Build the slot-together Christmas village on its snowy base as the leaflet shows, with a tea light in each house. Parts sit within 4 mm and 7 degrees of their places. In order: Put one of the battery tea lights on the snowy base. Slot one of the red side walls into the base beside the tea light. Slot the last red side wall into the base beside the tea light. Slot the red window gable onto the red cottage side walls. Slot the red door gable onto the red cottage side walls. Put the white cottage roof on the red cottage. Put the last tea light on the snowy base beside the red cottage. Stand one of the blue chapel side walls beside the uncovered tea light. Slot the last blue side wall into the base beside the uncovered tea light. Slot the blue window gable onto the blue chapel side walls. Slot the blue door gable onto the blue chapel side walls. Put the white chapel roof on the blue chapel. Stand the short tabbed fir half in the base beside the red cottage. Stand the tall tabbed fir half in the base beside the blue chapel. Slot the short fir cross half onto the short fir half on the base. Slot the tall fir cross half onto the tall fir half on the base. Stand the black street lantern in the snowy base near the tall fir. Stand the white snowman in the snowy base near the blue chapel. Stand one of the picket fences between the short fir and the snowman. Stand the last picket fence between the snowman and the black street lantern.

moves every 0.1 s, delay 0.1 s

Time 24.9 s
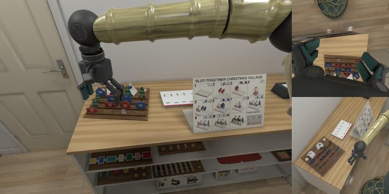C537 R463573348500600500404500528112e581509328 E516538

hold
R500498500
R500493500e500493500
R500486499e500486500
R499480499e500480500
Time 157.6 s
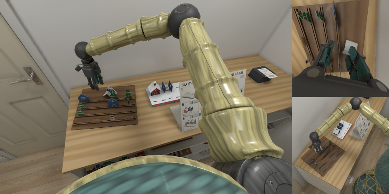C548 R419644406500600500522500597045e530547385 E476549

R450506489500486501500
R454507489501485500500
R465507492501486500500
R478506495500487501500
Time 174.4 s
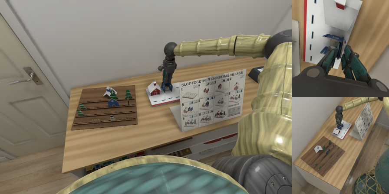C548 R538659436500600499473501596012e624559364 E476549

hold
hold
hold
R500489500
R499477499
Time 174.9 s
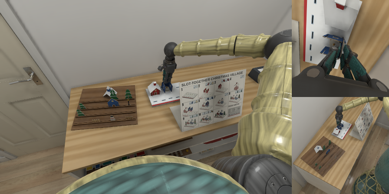C548 R538656436499600499473500596012e624558364 E476549

R495466497500501500500e504493496
R489461494500502500500
R475465488500503500500
R462474482500503500500
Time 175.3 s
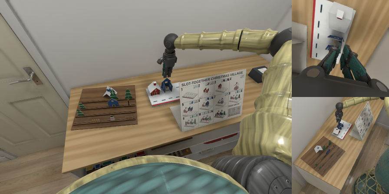C548 R530641433499600500477500597012e624554363 E476549

R455485478500503499500
R453492476500502499533
R453497476500502500500
R453499476499502501500e473496515
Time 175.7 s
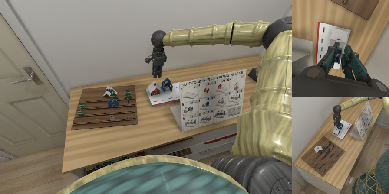C548 R511638423500600500480500598045e615549369 E476549

R453502476499502501500e472497515
R453504477e470496515
R453504476500501500500e465497516
R453505476500502500500
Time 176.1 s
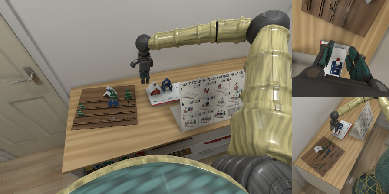C548 R491640413500600499482501598045e601547376 E476549

R453505476
R453505476500501501500
R453506476500501501500
R453506476500502500500
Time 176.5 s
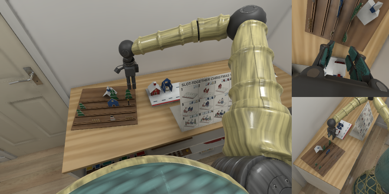C548 R470642403500600500485500599045e584545381 E476549

R454507477500502500500
R456508478e461504509
R462508481500502501500
R469508484
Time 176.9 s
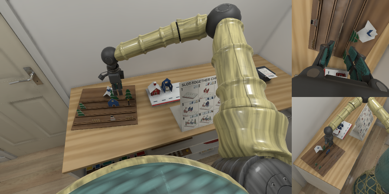C548 R453646394500600499488501599045e566546385 E476549

R478508489500502501500
R486508493500502500500
R494508496
R499507499
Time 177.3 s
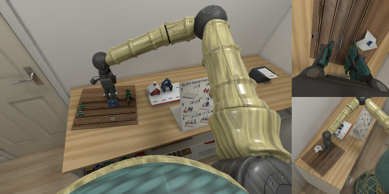C548 R448649391500600499490501599045e559547386 E476549

R500504500
hold
hold
hold
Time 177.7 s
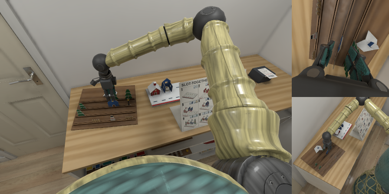C548 R447650391500600499489501599045e558548387 E476549

hold
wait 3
R500509499500500500472
R500518499
R500522499
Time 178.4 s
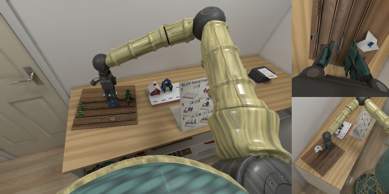C548 R448653391500600499489501599040e558550387 E476549

R500519500
R500515500
R500511499
R500506499
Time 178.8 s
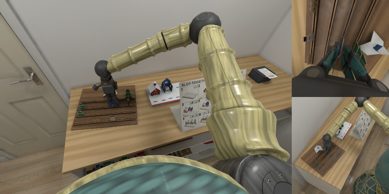C548 R447661391500600499490501599017e556553388 E476549

hold
hold
R500499500500500501483
hold
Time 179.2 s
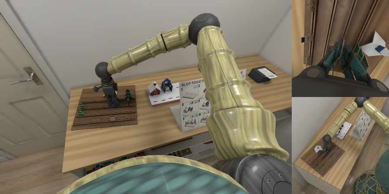C548 R448661391499600499490501599015e556554388 E476549

hold
hold
R499497499
R499492499
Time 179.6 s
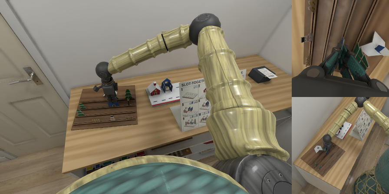C548 R448661391499600499490501599002e557554388 E476549

R500486500
R500481500
R500479500
R500481500e504492498
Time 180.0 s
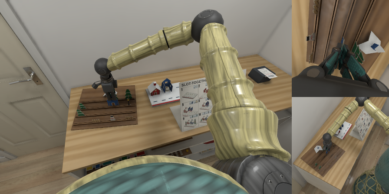C548 R448653391499600500489500599002e558549387 E476549

R500486500e503496499
Re501500500
hold
hold
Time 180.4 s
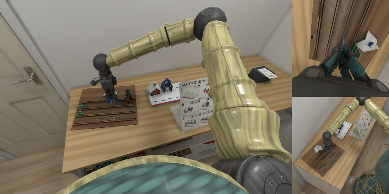C548 R448650391499600499489501599002e559549387 E476549

hold
R502489500
R507478502500499500500
R519471507500497500500
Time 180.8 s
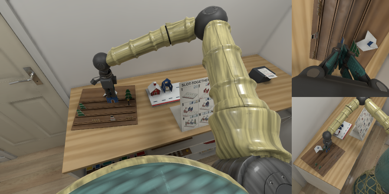C548 R449646392499600499489500599002e562546386 E476549

R532471511500497499500
R542475515500497499500
R548482517
R550488518500498500500e548502488
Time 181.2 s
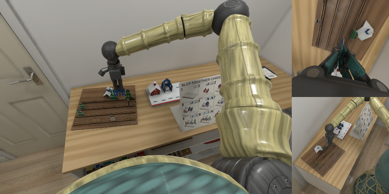C548 R466635398499600500485500599002e579541382 E476549

R550491518500498500500
R551495518500498499500
R551497519
R550498518500499499500
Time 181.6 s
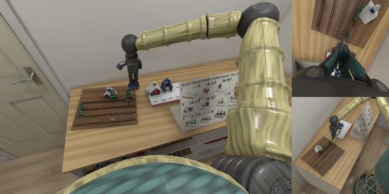C548 R490633407499600500482500598002e600543375 E476549

R551498518500498499500
R551498518e540511481
R551499518500498500500
R551501518
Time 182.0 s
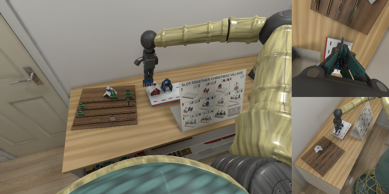C548 R510632413499600500479500598002e617547367 E476549

R550502518500498499500
R549504517
R546506517500498499500
R540509514500498499500
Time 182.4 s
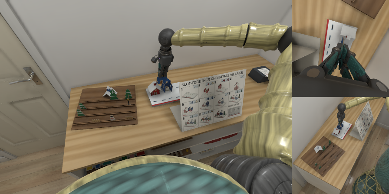C548 R534634422499600499476500597002e630551358 E476549

R531512511500498499500
R519513506500498500500
R508512503500498500500
R503510501
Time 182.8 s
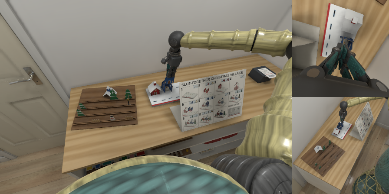C548 R541640425499600499473501596002e635554355 E476549

R500507500
R499504499
hold
hold
